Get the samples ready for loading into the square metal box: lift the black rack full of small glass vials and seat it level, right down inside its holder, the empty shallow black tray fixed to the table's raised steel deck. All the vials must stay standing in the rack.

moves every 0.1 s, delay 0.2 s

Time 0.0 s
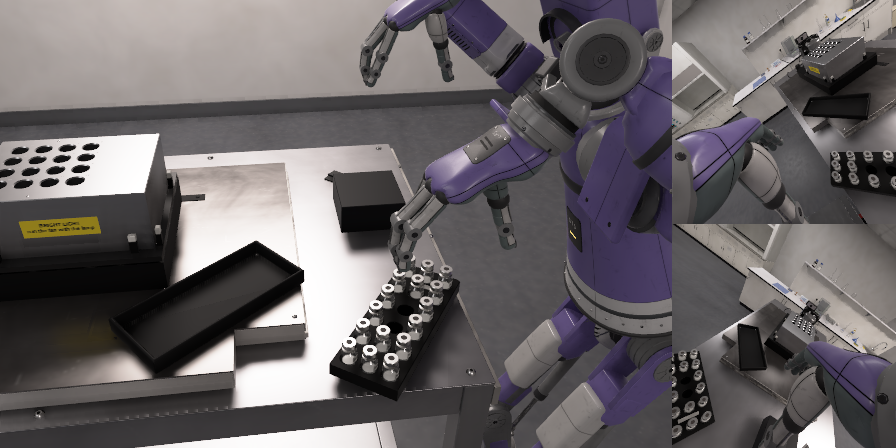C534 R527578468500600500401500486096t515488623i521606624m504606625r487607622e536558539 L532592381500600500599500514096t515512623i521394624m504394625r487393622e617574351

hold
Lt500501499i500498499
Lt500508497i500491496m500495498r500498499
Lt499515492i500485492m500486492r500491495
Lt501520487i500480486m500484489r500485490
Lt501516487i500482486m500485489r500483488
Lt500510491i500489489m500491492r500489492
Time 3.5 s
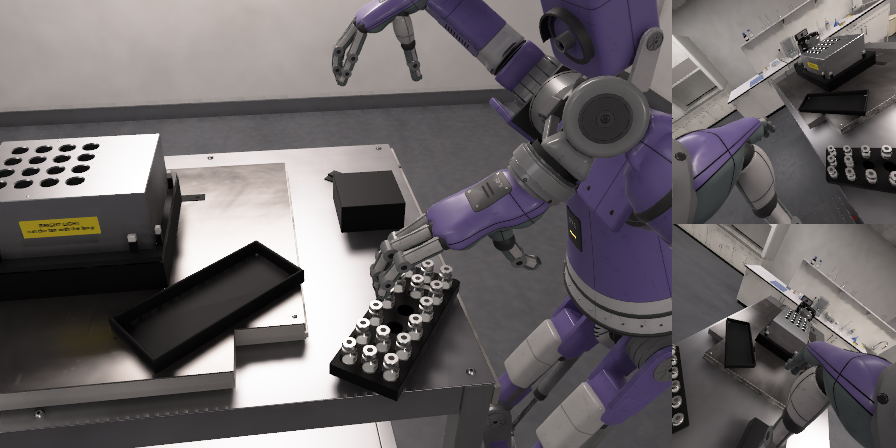C534 R517582479500600500401500486096t515488623i521606624m504606625r487607622e540561553 L533601378500600506599500513096t515536606i521370607m504370608r487369604e619584348

hold
L500502500
L500505500501501500500
L499510501502501500500e500509498
L498515502503502500500e499514497
L497520506503504500500e497520496
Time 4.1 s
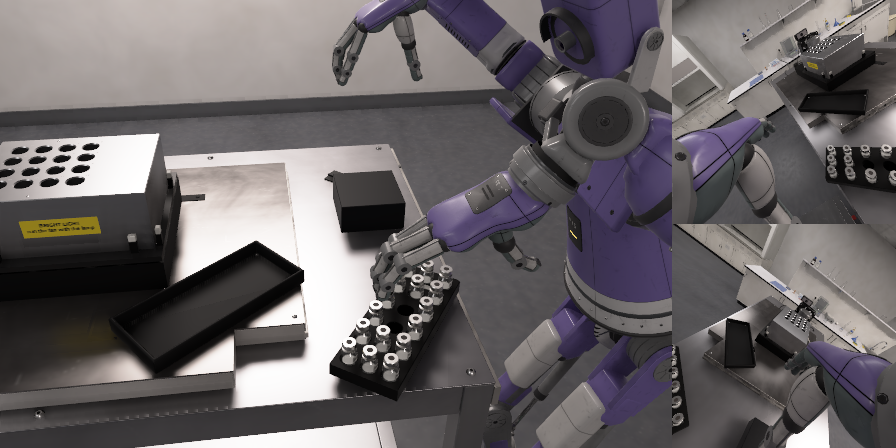C534 R517582479500600500401500486096t515488623i521606624m504606625r487607622e540561553 L533602378500600507599500513096t515536606i521370607m504370608r487369604e618586348

L495524511503506500500e494525495
L493527517504508500500e489529495
L491527524504510501500e483529496
L490527531503512501500e480527497
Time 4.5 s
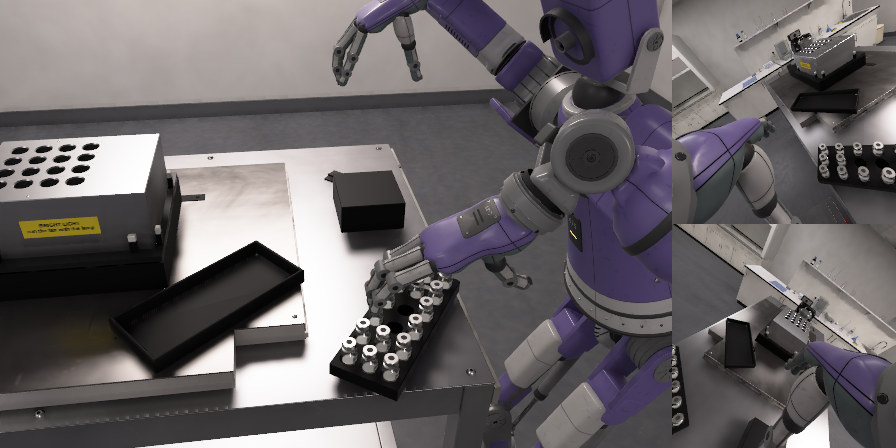C534 R517582479500600500401500486096t515488623i521606624m504606625r487607622e540561553 L531611382500599512600499506096t515536606i521370607m504370608r487369604e615596346

L490524538502515502500e475524500
L491522542500516501500e470521501
L492518545499516502500e468515503
L494514544498516502500e469510504
